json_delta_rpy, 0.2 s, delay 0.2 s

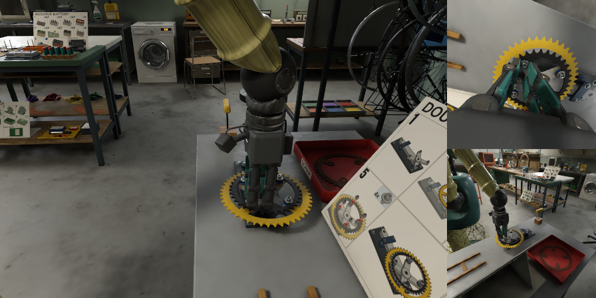R 491 -534 966, 0 0 -100, 80 60 0, 17. Base. Camera 75 -714 1312, 74 47 -48, 53 -85 0

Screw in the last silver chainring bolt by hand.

{"arm": {"position": {"x": 1.6, "y": 4.7, "z": 0.3}, "rotation": {"roll": -0.1, "pitch": 0.0, "yaw": 22.4}}}
